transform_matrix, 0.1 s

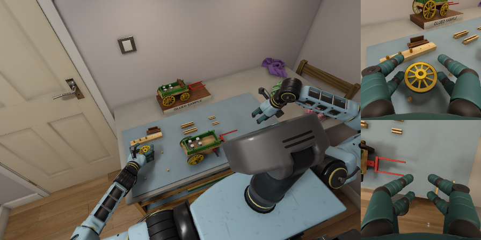R 401 -306 986, 34 6 -94, 17 -98 0, 24, tips 19 -20 131, 19 20 131, -19 20 131, -19 -20 131. L 525 251 866, 80 -46 -37, -50 -87 0, 58, tips 19 37 131, 19 -37 131, -19 -39 131, -19 39 131. Base. Camera -38 188 1629, 66 -16 -74, -33 -94 -8
right matrix: 0.925 0.174 0.337 0.401 0.164 -0.985 0.058 -0.306 0.342 0.001 -0.940 0.986; gripper: 0.024; thumb: 0.019 -0.020 0.131; index: 0.019 0.020 0.131; middle: -0.019 0.020 0.131; ring: -0.019 -0.020 0.131
left matrix: 0.323 -0.499 0.804 0.525 -0.187 -0.867 -0.463 0.251 0.928 -0.001 -0.374 0.866; gripper: 0.058; thumb: 0.019 0.037 0.131; index: 0.019 -0.037 0.131; middle: -0.019 -0.039 0.131; ring: -0.019 0.039 0.131
base: 0.000 0.000 0.000

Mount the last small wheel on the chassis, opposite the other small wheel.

right matrix: 0.925 0.174 0.337 0.401 0.164 -0.985 0.059 -0.306 0.343 0.001 -0.940 0.986; thumb: 0.019 -0.021 0.131; ring: -0.019 -0.019 0.131
left matrix: 0.331 -0.537 0.776 0.524 -0.217 -0.844 -0.491 0.248 0.918 -0.006 -0.396 0.895; gripper: 0.059; middle: -0.019 -0.033 0.131; ring: -0.019 0.033 0.131
